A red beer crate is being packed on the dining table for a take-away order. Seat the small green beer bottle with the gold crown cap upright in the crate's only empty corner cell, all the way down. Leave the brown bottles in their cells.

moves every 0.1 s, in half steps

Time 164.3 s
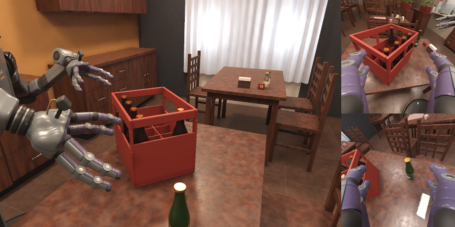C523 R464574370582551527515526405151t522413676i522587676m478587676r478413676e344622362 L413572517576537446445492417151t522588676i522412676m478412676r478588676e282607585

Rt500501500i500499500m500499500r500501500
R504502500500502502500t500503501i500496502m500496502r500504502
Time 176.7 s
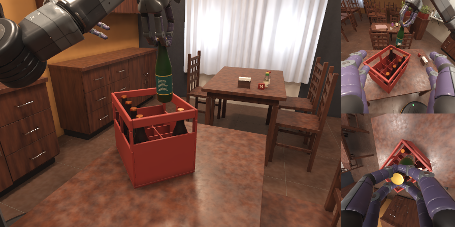C523 R493518455516592537463540416000t523494675i522506675m478507675r478494674e420518370 L413514517576537446445492417151t522588676i522412676m478412676r478588676e282550585

R484494602502490500500
R486498602502490498500
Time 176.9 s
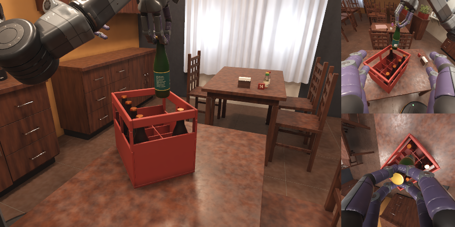C523 R491518464514592537466540415000t523494675i522507675m478507675r478494674e423518377 L413514517576537446445492417151t522588676i522412676m478412676r478588676e282550585

R486500602502492498500
R484500602502492500500
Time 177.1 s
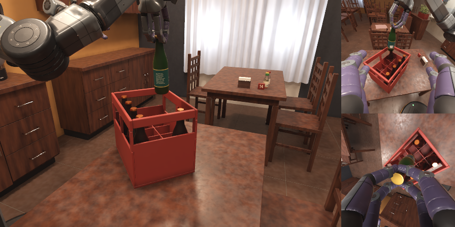C523 R489518478513592538470540414000t523494675i522506675m478507675r478494674e426518384 L413514517576537446445492417151t522588676i522412676m478412676r478588676e282550585

R484502602502490500500e521502574
R486504600502490498500
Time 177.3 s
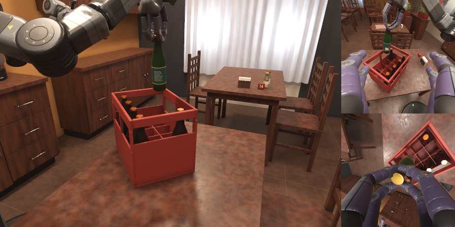C523 R488518490511591539473540413000t523494675i522507675m478507675r478494674e429518393 L413514517576537446445492417151t522588676i522412676m478412676r478588676e282550585

R486506598502492498500
R487504590500494500500
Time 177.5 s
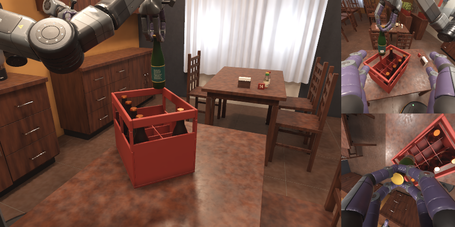C523 R486519501510591539476541412000t523494675i522506675m478507675r478494674e430517401 L413514517576537446445492417151t522588676i522412676m478412676r478588676e282550585

R488502580500494500500
R489502567502494498500
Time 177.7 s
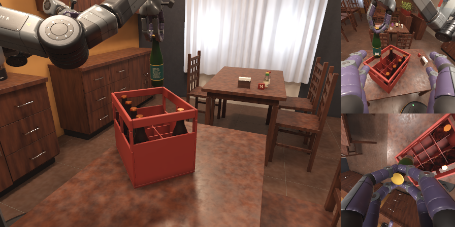C523 R485520510509592539478540411000t523494675i522506675m478507675r478494674e432515408 L413514517576537446445492417151t522588676i522412676m478412676r478588676e282550585

R491502553502494498500
R494500539
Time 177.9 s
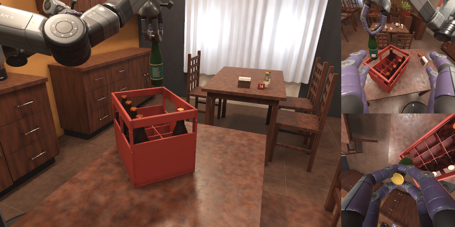C523 R484520517509592539480540411000t523494675i522506675m478507675r478494674e432515412 L413514517576537446445492417151t522588676i522412676m478412676r478588676e282550585

R495498527502498500500
R495500515
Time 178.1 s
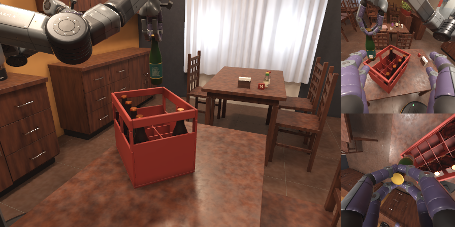C523 R483520520508591540481540410000t523494675i522506675m478507675r478494674e432514414 L413514517576537446445492417151t522588676i522412676m478412676r478588676e282550585

hold
R500498500
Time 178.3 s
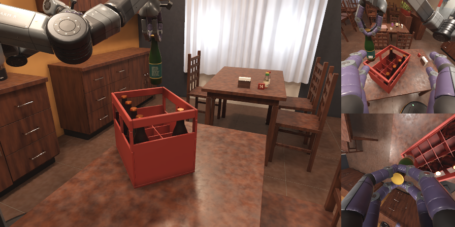C523 R483520521508591540481541411000t523494675i522506675m478507675r478494674e432514415 L413514517576537446445492417151t522588676i522412676m478412676r478588676e282550585

hold
hold
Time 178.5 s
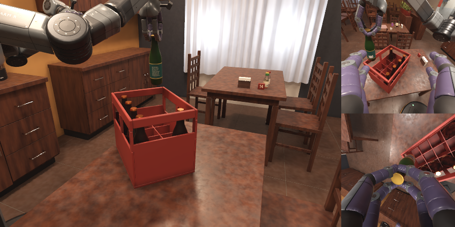C523 R483520521508591540481541411000t523494675i522506675m478507675r478494674e432514415 L413514517576537446445492417151t522588676i522412676m478412676r478588676e282550585

hold
hold
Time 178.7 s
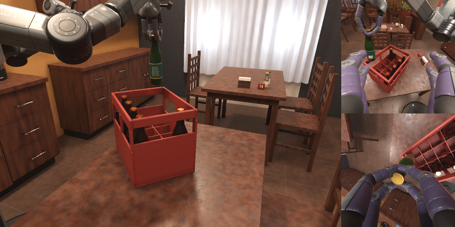C523 R483520521508591540481541411000t523494675i522506675m478507675r478494674e432514415 L413514517576537446445492417151t522588676i522412676m478412676r478588676e282550585

hold
R500506500500496500500
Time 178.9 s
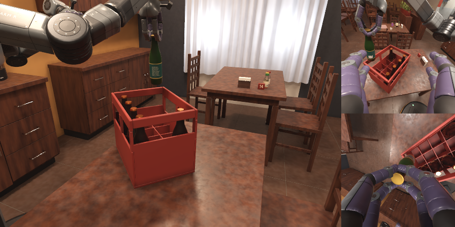C523 R483520521508591540481541411000t523494675i522506675m478507675r478494674e432514415 L413514517576537446445492417151t522588676i522412676m478412676r478588676e282550585

R502518500500492500500
R504534500500486500500e494522503
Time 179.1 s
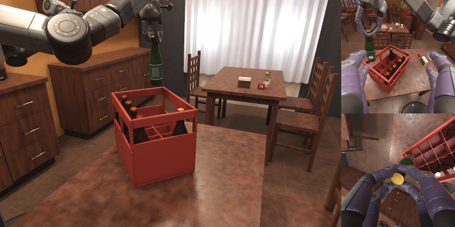C523 R483522521507591540483541410000t523494675i522506675m478507675r478494674e432515415 L413514517576537446445492417151t522588676i522412676m478412676r478588676e282550585

R506550501500480500500e492526501
R508568503500472500500
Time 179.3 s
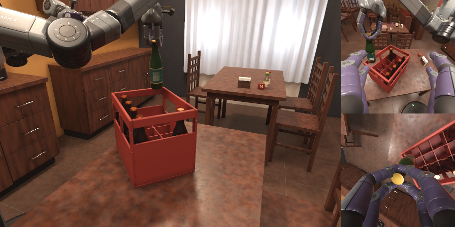C523 R483526521505591540489541409000t523494675i522506675m478507675r478494674e431518415 L413514517576537446445492417151t522588676i522412676m478412676r478588676e282550585

R510582501500468500500
R510588501502466500500
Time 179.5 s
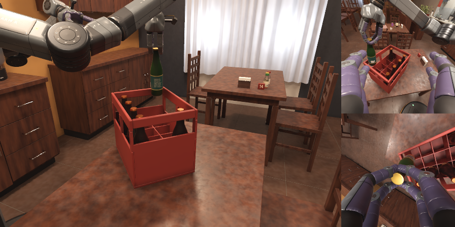C523 R485537521499592540502540409000t523494675i522506675m478507675r478494674e430520415 L413514517576537446445492417151t522588676i522412676m478412676r478588676e282550585

R510588503502464500500
R508584503500464498500
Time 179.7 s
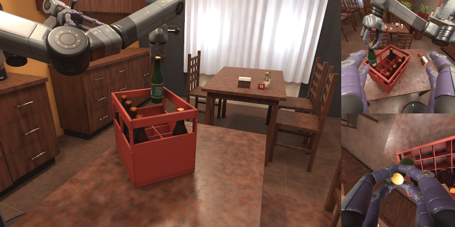C523 R485545522494591541512541410000t523494675i522507675m478507675r478494674e429523416 L413514517576537446445492417151t522588676i522412676m478412676r478588676e282550585

R508580503500468498500
R506568503502474500500
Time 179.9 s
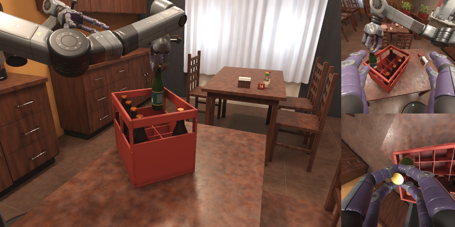C523 R487557522488591539527541413000t523494675i522506675m478507675r478494674e429524418 L413514517576537446445492417151t522588676i522412676m478412676r478588676e282550585

R506562501500480500500
R504560504500488498500e491518515
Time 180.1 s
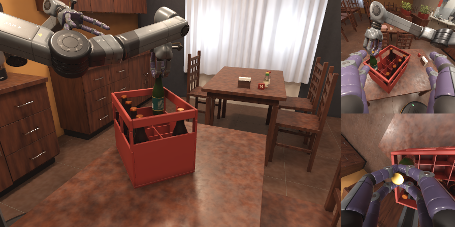C523 R487564522485591538534541415000t523494675i522507675m478507675r478494674e428525420 L413514517576537446445492417151t522588676i522412676m478412676r478588676e282550585

R503562506
R500564502
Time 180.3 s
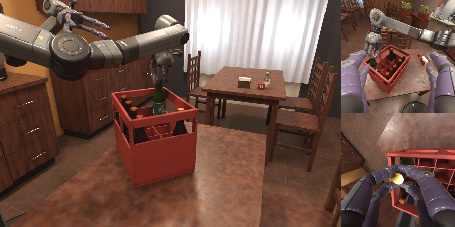C523 R487569523484591537536541416000t523494675i522506675m478507675r478494674e427528421 L413514517576537446445492417151t522588676i522412676m478412676r478588676e282550585

R500562500500500500500
R498568498
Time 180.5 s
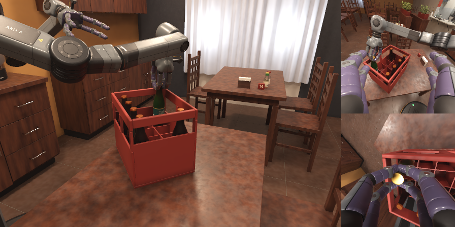C523 R488579523484591537536541416000t523494675i522506675m478507675r478494674e426530421 L413514517576537446445492417151t522588676i522412676m478412676r478588676e282550585

R500574498
R498576496
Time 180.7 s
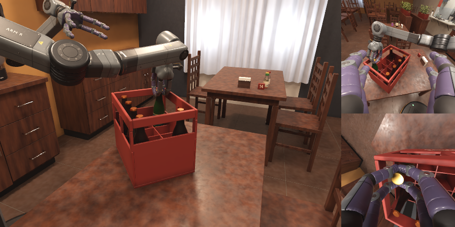C523 R487587523484591537536541416000t523494675i522507675m478507675r478494674e425532422 L413514517576537446445492417151t522588676i522412676m478412676r478588676e282550585

R498568496
R498554496
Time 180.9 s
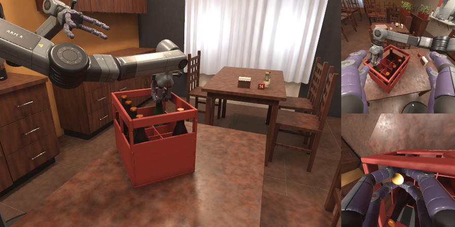C523 R487595523484591537536541416000t523494675i522506675m478507675r478494674e424535422 L413514517576537446445492417151t522588676i522412676m478412676r478588676e282550585

R500540498
R498526502
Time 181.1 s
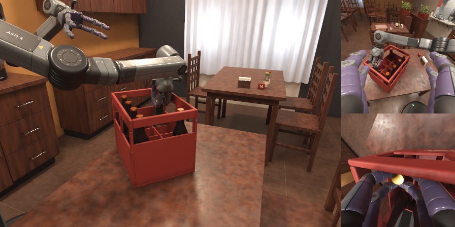C523 R487600522484591537536541416000t523494675i522507675m478507675r478494674e423536423 L413514517576537446445492417151t522588676i522412676m478412676r478588676e282550585

R495518507
R493510509
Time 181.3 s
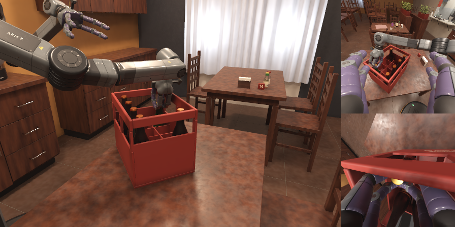C523 R487602523484591538536541416000t523494675i522506675m478507675r478494674e422536424 L413514517576537446445492417151t522588676i522412676m478412676r478588676e282550585

R493508507
hold
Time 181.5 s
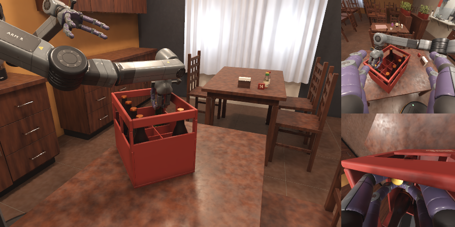C523 R486602524484591538536541416000t523494675i522506675m478507675r478494674e422536424 L413514517576537446445492417151t522588676i522412676m478412676r478588676e282550585

hold
hold
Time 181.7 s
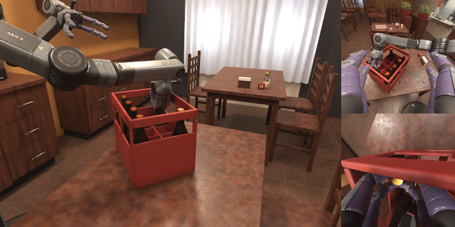C523 R486602524484591538536541416000t523494675i522506675m478507675r478494674e422537424 L413514517576537446445492417151t522588676i522412676m478412676r478588676e282550585

R500506498t500525485i500465477m500465478r500532479
Rt500511493i500482489m500482490r500516490
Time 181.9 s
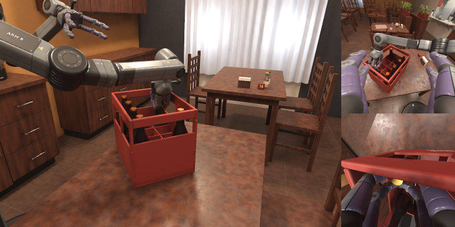C523 R486602524484591538536541416000t523494675i522506675m478507675r478494674e422537424 L413514517576537446445492417151t522588676i522412676m478412676r478588676e282550585

Rt500494499i500503498m500503499r500496499
Rt499488501i500511501m500511501r500488502
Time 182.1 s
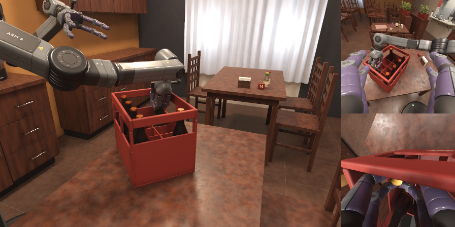C523 R486603524484591537536541416000t523492674i522507674m478507674r478492674e422537424 L413514517576537446445492417151t522588676i522412676m478412676r478588676e282550585

Rr500490502
Rr500492502
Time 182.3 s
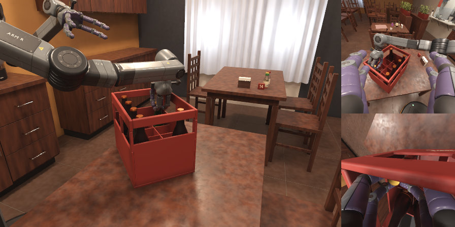C523 R486603524484591537536541416011t522484676i522514675m478515675r478485675e422537424 L413514517576537446445492417151t522588676i522412676m478412676r478588676e282550585

Rt500497501r500495501
hold
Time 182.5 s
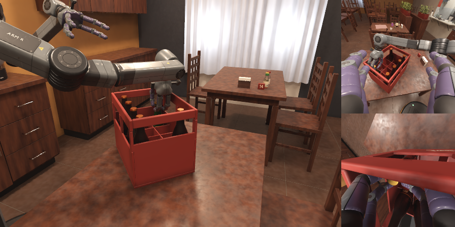C523 R486603524484591537536541416016t522481676i522517676m478517676r478481676e422537424 L413514517576537446445492417151t522588676i522412676m478412676r478588676e282550585

Rt500490500i500509500m500509500r500489500
R502498496t500489499i500509500r500488500
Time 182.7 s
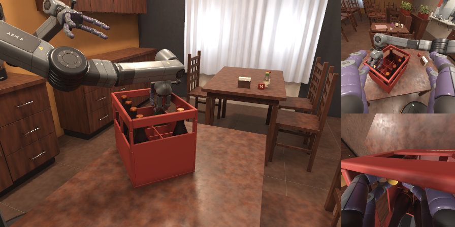C523 R486603524484591537536541416021t522479677i522519676m478519676r478479676e422537424 L413514517576537446445492417151t522588676i522412676m478412676r478588676e282550585

R503496492t500492499r500493500
R503494490t500491500i500511500m500511500r500491500
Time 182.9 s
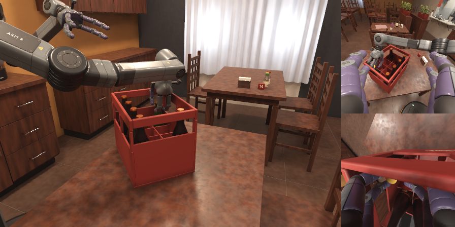C523 R486603523484591537536541416035t522471676i522525676m478525676r478471676e422537423 L413514517576537446445492417151t522588676i522412676m478412676r478588676e282550585

R503490492i500510500m500510500
R502484496t500496500
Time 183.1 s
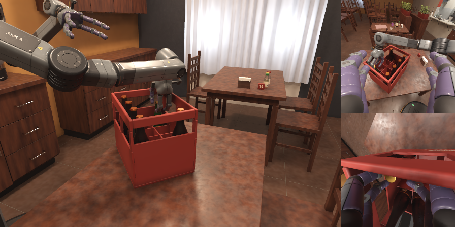C523 R487602522484591537536541416046t522466676i522532676m478532676r478467676e422537422 L413514517576537446445492417151t522588676i522412676m478412676r478588676e282550585

R500474498
R500460498e503498494
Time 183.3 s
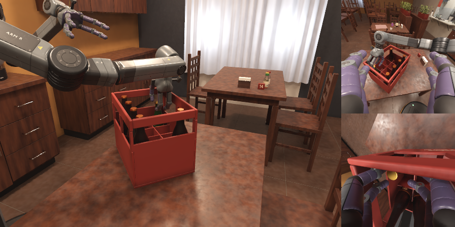C523 R487598522484591537536541416050t522465676i522535676m478535676r478465676e423536422 L413514517576537446445492417151t522588676i522412676m478412676r478588676e282550585

R502442496
R500426496
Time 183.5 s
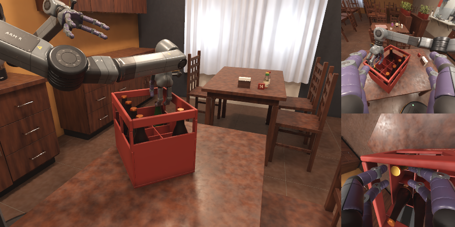C523 R487593522484591537536541416050t522465676i522535676m478535676r478465676e423535421 L413514517576537446445492417151t522588676i522412676m478412676r478588676e282550585

R500414496
R498408496
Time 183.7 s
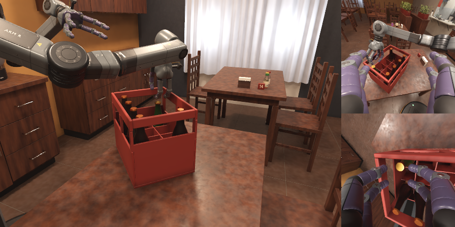C523 R487581521485591538536541416050t522465676i522535676m478535676r478465676e425533419 L413514517576537446445492417151t522588676i522412676m478412676r478588676e282550585

R499408494
R500408496
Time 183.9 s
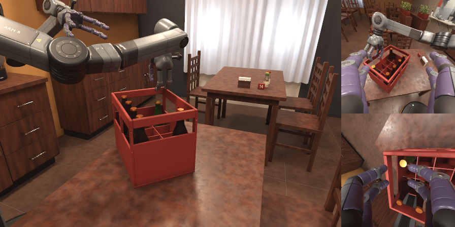C523 R487571521485591538536541416050t522465676i522535676m478535676r478465676e427529418 L413514517576537446445492417151t522588676i522412676m478412676r478588676e282550585

R498418496
R500432496
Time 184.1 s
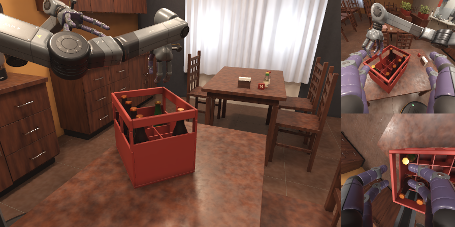C523 R486562520485591537536541416050t522465676i522535676m478535676r478465676e428526418 L413514517576537446445492417151t522588676i522412676m478412676r478588676e282550585

R500450498
R500468500e503490508
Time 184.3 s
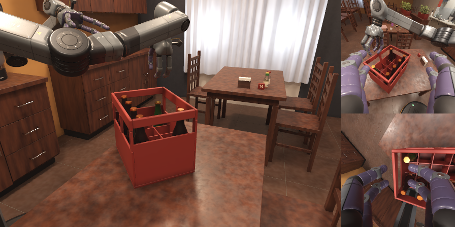C523 R486557520484591537536541416050t522465676i522535676m478535676r478465676e429524418 L413514517576537446445492417151t522588676i522412676m478412676r478588676e282550585

R500484500e499500506
hold
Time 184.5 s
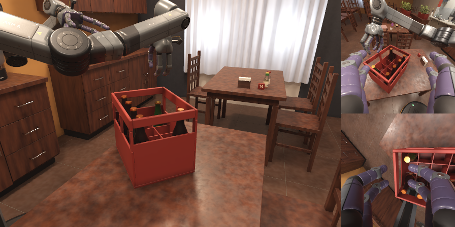C523 R486556520484591537536541416050t522465676i522535676m478535676r478465676e429524419 L413514517576537446445492417151t522588676i522412676m478412676r478588676e282550585

R500500500
R500498500
hold
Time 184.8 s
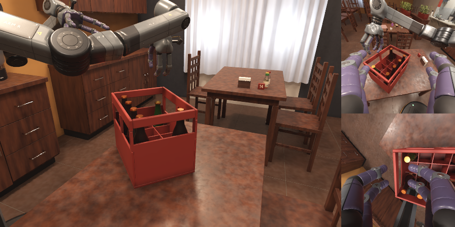C523 R486556520484591537536541416050t522465676i522535676m478535676r478465676e429524419 L413514517576537446445492417151t522588676i522412676m478412676r478588676e282550585

hold
hold
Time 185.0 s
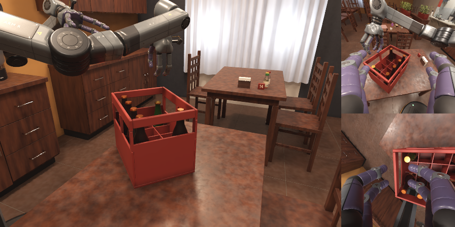C523 R486556520484591537536541416050t522465676i522535676m478535676r478465676e429524419 L413514517576537446445492417151t522588676i522412676m478412676r478588676e282550585

hold
hold
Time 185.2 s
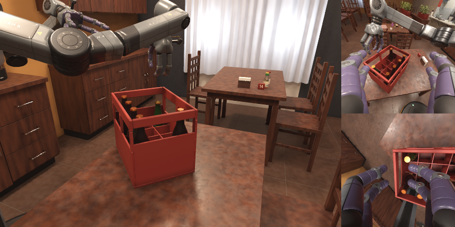C523 R486556520484591537536541416050t522465676i522535676m478535676r478465676e429523419 L413514517576537446445492417151t522588676i522412676m478412676r478588676e282550585

hold
hold
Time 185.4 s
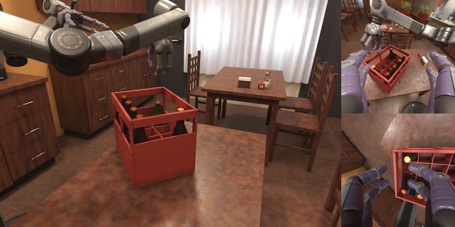C523 R486556520484591537536541416050t522465676i522535676m478535676r478465676e429523419 L413514517576537446445492417151t522588676i522412676m478412676r478588676e282550585

done
